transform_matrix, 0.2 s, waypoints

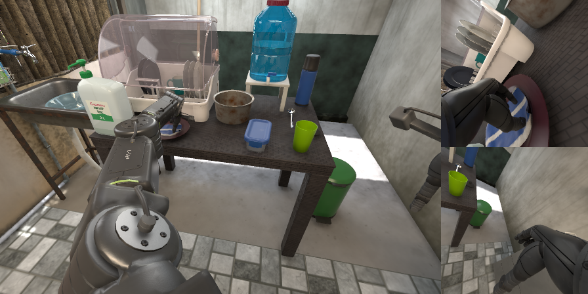R 499 70 253, 0 0 -100, 100 0 0, 81, tips 13 -10 103, 18 89 104, 3 90 105, -11 90 102, -24 88 86. L 369 841 24, -19 19 -96, -59 -80 -4, 17, tips 12 -18 105, 13 -60 105, 5 -37 63, -8 -34 55, -18 -33 50. Camera 102 75 504, 45 67 -60, 83 -56 0
right matrix: 0.000 1.000 -0.002 0.499 1.000 0.000 -0.002 0.070 -0.002 -0.002 -1.000 0.253; gripper: 0.081; thumb: 0.013 -0.010 0.103; index: 0.018 0.089 0.104; middle: 0.003 0.090 0.105; ring: -0.011 0.090 0.102; little: -0.024 0.088 0.086
left matrix: 0.781 -0.594 -0.194 0.369 -0.563 -0.804 0.192 0.841 -0.270 -0.041 -0.962 0.024; gripper: 0.017; thumb: 0.012 -0.018 0.105; index: 0.013 -0.060 0.105; middle: 0.005 -0.037 0.063; ring: -0.008 -0.034 0.055; little: -0.018 -0.033 0.050

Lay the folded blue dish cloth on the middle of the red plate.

right matrix: 0.000 1.000 -0.002 0.499 1.000 0.000 -0.002 0.070 -0.002 -0.002 -1.000 0.254
left matrix: 0.779 -0.594 -0.202 0.369 -0.562 -0.803 0.196 0.841 -0.278 -0.039 -0.960 0.016; middle: 0.005 -0.036 0.062
